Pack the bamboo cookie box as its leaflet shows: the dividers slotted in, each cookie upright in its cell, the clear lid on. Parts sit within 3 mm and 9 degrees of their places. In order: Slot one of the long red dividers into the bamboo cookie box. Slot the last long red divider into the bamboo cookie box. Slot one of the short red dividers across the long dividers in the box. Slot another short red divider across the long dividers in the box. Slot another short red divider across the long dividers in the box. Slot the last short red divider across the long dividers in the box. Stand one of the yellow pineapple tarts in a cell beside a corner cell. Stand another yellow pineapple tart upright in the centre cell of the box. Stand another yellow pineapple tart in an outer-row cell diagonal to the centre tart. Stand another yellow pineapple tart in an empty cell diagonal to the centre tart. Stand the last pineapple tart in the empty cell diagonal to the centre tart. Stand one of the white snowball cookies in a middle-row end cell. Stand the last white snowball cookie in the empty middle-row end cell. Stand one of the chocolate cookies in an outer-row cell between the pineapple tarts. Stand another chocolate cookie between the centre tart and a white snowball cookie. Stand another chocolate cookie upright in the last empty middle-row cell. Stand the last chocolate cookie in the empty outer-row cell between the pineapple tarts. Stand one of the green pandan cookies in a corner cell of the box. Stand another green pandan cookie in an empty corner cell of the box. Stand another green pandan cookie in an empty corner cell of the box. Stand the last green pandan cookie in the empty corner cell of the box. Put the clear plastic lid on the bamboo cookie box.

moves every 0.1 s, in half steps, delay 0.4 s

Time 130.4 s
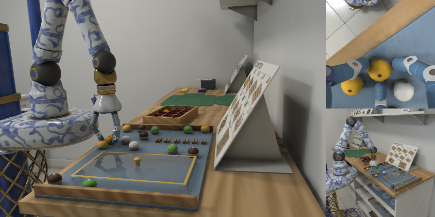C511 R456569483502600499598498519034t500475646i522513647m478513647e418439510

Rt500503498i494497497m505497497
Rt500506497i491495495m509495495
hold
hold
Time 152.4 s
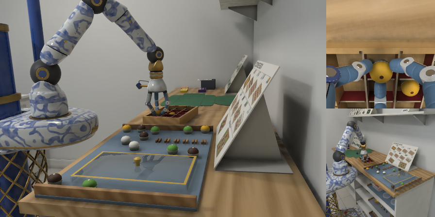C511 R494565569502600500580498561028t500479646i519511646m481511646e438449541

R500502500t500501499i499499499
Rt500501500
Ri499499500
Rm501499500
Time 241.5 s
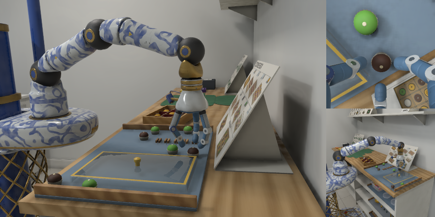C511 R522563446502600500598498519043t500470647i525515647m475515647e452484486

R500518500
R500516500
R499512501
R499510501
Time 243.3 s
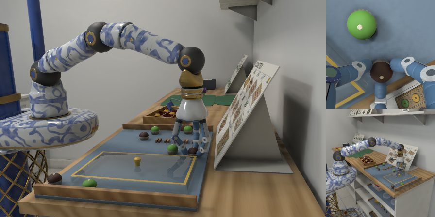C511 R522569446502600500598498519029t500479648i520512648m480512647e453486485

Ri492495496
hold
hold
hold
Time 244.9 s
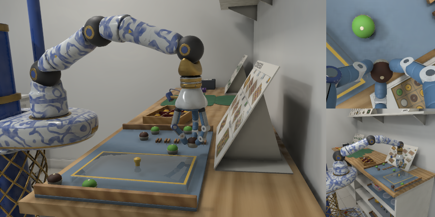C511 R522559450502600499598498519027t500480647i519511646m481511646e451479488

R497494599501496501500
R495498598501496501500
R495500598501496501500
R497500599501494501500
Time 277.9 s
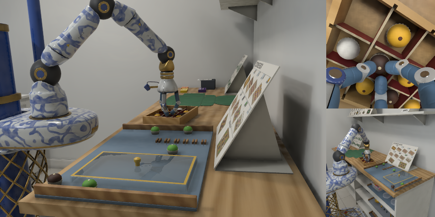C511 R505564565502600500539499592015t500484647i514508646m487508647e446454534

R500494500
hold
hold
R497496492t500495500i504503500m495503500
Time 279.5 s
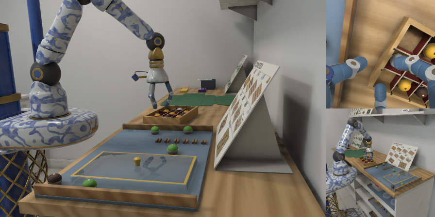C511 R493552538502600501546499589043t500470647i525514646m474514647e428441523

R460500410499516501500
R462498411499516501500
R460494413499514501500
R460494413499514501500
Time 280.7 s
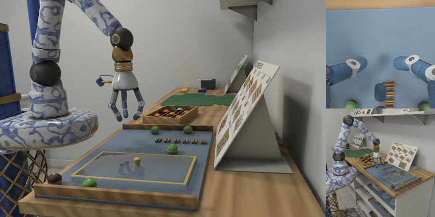C511 R468551482502600500572498569043t500470647i525514646m474514647e412437511

R460500407499514501500
R461502408499516501500
R459502411500516500500
R459502411499516499500
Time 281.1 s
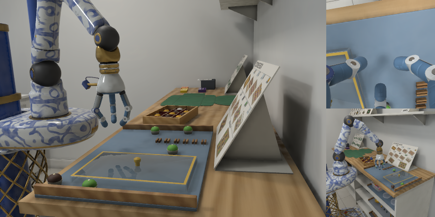C511 R460551464502600500579498561043t500470647i525514646m474514647e411438504

R460500413497514500500
R462500411499514501500
R460500410500514500500
R460500410499516499500
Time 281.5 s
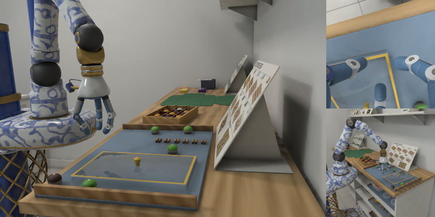C511 R451551444502600500586498552043t500470647i525514646m474514647e410441496

R460502413497516500500
R465514422497512500500
R468530434499508499500
R478538453499506499500
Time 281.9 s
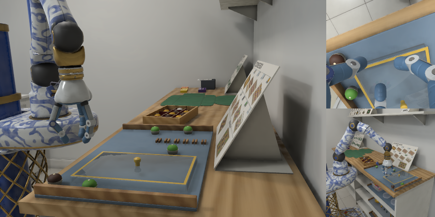C511 R443551426502600500591498542043t500470647i525514646m474514647e410446486

R484542470
R492534485
R497522492
R498510496
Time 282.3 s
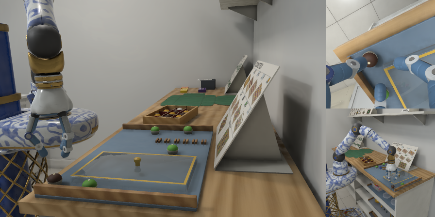C511 R436557412502600500593498536043t500470647i525514646m474514647e409454476

hold
hold
hold
R507502498
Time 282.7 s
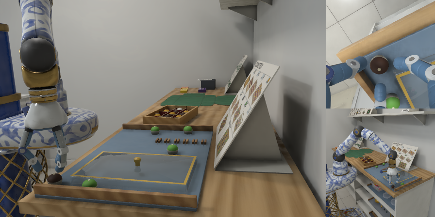C511 R435562409502600499594498535043t500470647i525514646m474514647e410457473

R511508494
R510516492
R504524496
R501522499
R503520500
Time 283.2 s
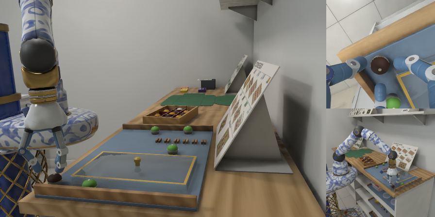C511 R436562409502600499594498535043t500470647i525514646m474514647e410457473

R503516500
R501514501
R500510500
R500506500
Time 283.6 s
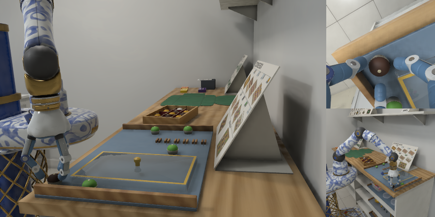C511 R437567408502600499594498535043t500470647i525514646m474514647e411460471

hold
hold
hold
R496500499t500506500i496498500m505497500
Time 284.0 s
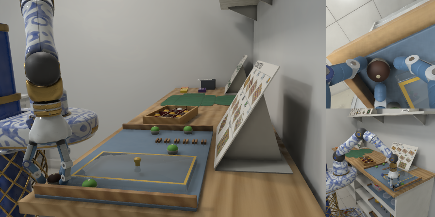C511 R437570408502600499594498535043t500470647i525514646m474514647e412461470

R494500497
Rt500506500m505497500
Rt500506500i496498500m505497500
Rt500505500i496498500m505497500
Rt500501499i499500500m502499499
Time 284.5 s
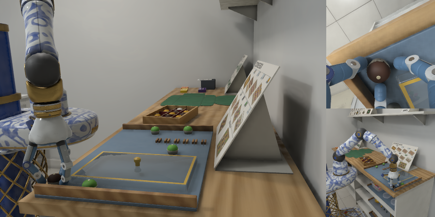C511 R437570408502600499594498535038t500473647i524514646m476513647e411461470

R499500501t500504498i495497498m506497497
Rt500507496i492495496m510495495
Rt500507497m509495496
hold
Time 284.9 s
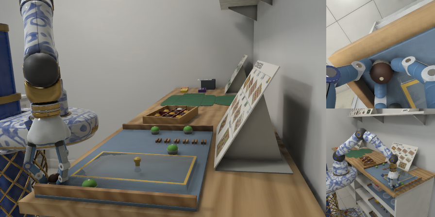C511 R437570408502600499594498535030t500478648i521512647m480511648e411461470

hold
R500492500
R501486501i492496497
R501476501
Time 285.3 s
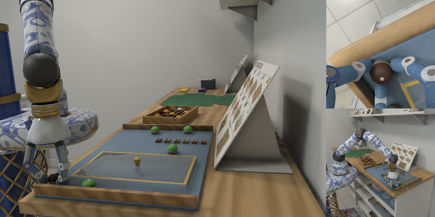C511 R437570408502600499594498535029t500479646i521512646m481511647e411461470

R503466506
R507462519
R512460535
R517458550
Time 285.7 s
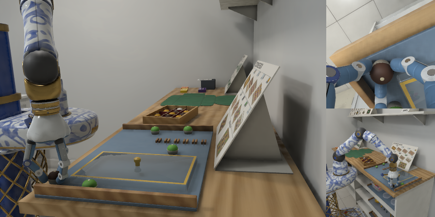C511 R437567408502600499594498535029t500479646i521512646m481511647e411460471

R522458563
R525464577501498501500
R528472585
R530482589501496501500
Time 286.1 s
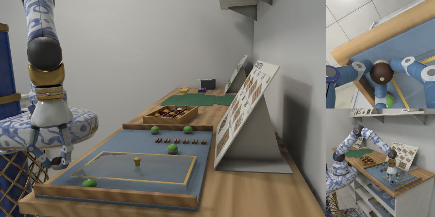C511 R439559414502600499594498535029t500479646i521512646m481511647e411453478

R530492589501496501500
R530498589501496501500
R529500591503494500500
R530498589501494499500
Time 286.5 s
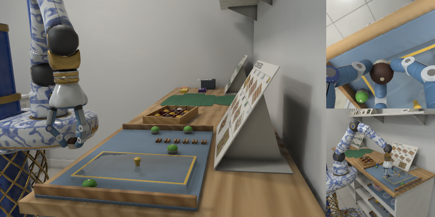C511 R445553431502600498593499537029t500479646i521512646m481511647e410444490

R531496588
R531498588501496501500
R530500589501494501500
R531500590503494500500
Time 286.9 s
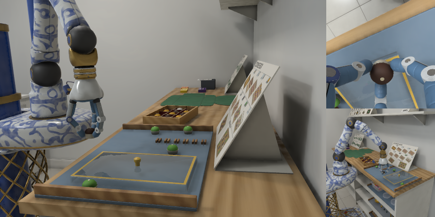C511 R451553450502600498592499540029t500479646i521512646m481511647e410439500

R532500593503496500500
R531502590501496501500i491496496m508494496
R531500588500494500500
R533500586501494499500
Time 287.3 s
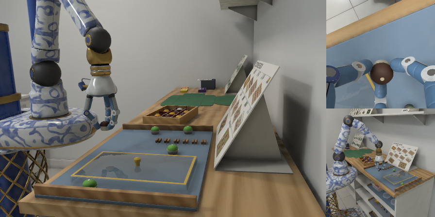C511 R458552469502600499590499543029t500479646i521512646m481511647e410436509

R533498586501496499500
R531498588503496500500
R531500588503496500500
R531502588501494501500
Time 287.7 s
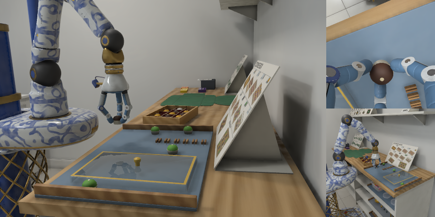C511 R464553488502600498588499547029t500479646i520512646m480510646e410435515

R531502588500494500500m509496496
R531502590
R532504593501496499500
R533504592503494500500
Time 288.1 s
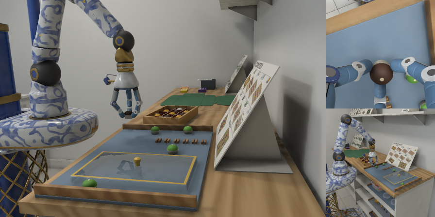C511 R471553506502600499587499549029t500479646i520512646m480510646e412435519

R533502589503494500500
R533500589501496499500
R531498588501496499500
R531498588501494499500
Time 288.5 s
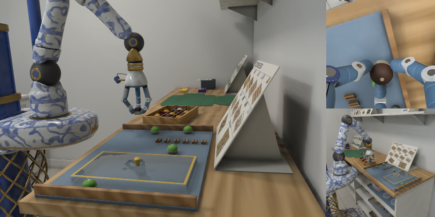C511 R478553526502600499585499552029t500479646i520512646m480511646e417436523

R533498586
R531498588500496500500
R530498589500494500500
R530500589501494499500
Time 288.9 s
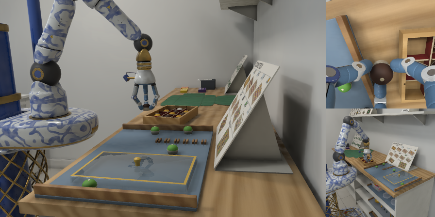C511 R485553544502600499583499555029t500479646i520512646m481511646e423439528

R531502588501496499500
R530506581501496499500
R526514572501496499500
R520528553
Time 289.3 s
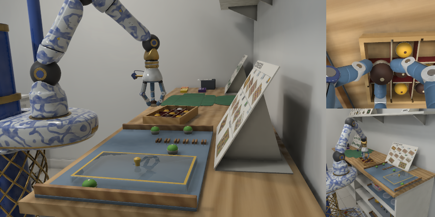C511 R491553563502600499581499558029t500479646i520512646m481511646e431443534

R513542536
R508542521
R505536512
R502526507
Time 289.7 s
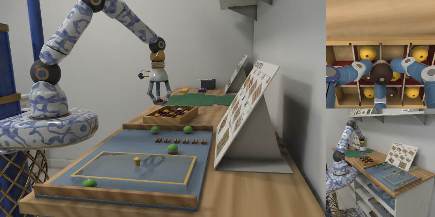C511 R497556578502600499580499560028t500479646i520512646m481511646e439449541

R499516504
R499508501
hold
hold
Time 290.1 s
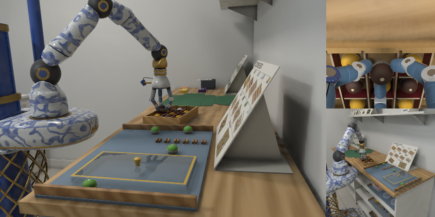C511 R498564581502600499580499560028t500479646i520512646m481511646e443453544

hold
R500500500t500504499i493496497m508497497
R501502499t500503500i494496498m507498498
Ri495497498m506498498
R500502500t500503499i495498498m505499498
Ri495498498
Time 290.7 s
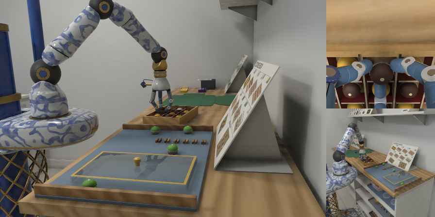C511 R498565582502600499580499560028t500479646i520512646m481511646e443453544

hold
R500500500t500502499i496498498m504498499
hold
Ri497499499m503498499
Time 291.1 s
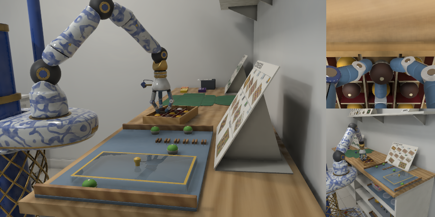C511 R498566582502600499580499560029t500478647i521512646m481512646e444454544

Rt500501500i499500500m501499500
Rt500499500i501500500m500501500
Ri501501500m499501500
Rt500498500i502501500m498501499
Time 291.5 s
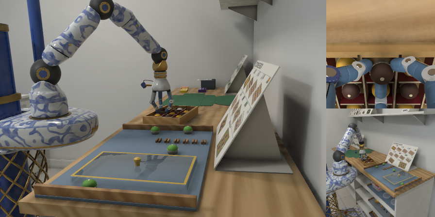C511 R498566582502600499580499560030t500478647i521512646m481512647e444454544

Ri501501500
hold
Rm500501500
Rm501500500
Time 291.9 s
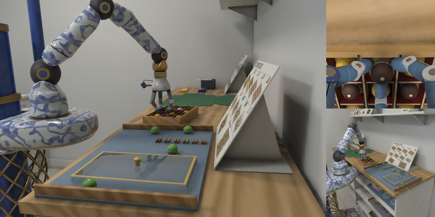C511 R498566582502600499580499560032t500477647i523512646m480513647e444454544

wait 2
Rt500506500i496498501m503497501
R503498500i491495501m508495501
R506496500t500506499i490495500m509494500
R506494500t500506500i494497500m505497500
R507496501t500502500i497499499m502499499
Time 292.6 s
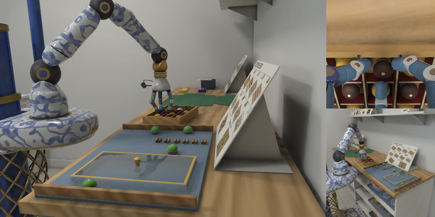C511 R498566582502600499580499560032t500477647i523512646m480513646e444454544

R509498502t500505498i494497497m505497497
Rt500502500i497499500m501499500
Rt500503499i497498499m503498499
Rt500505498i495497497m505497497
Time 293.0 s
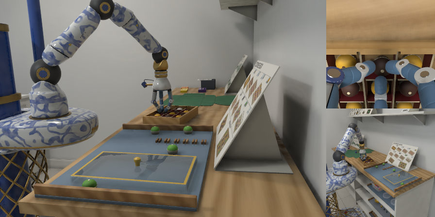C511 R499565582502600499580499560015t500484647i514508647m487508647e444454544

Rt500500501i501500501m499500501
R501500499t500498501
R500502497
R499504499
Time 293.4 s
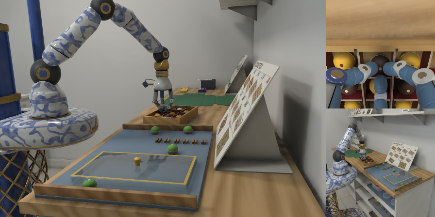C511 R500565582502600499580499560007t500488645i510506645m491506645e445455545

R499504499
R501504499
R500500500
hold
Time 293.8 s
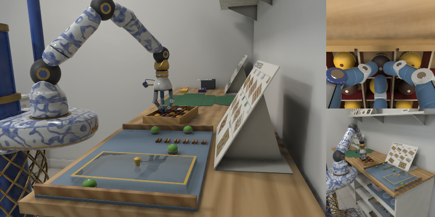C511 R500565582502600499580499560011t500486646i512507647m488506647e445455544

Ri500501500
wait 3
R500500497
R497500497
R496500499
R494500497
R494500497
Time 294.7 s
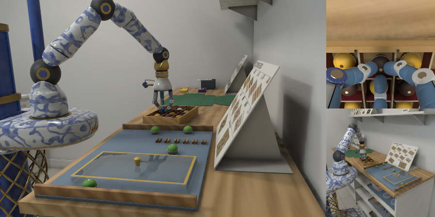C511 R500566582502600499580499560011t500486646i512507647m488506647e445455544

R493500499i501499500
R494500500
R494500500i500499500
hold
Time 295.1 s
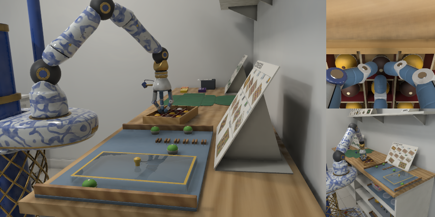C511 R499566581502600499580498560011t500486646i512507647m488507647e444454544

Rm500501500
hold
hold
R500496500
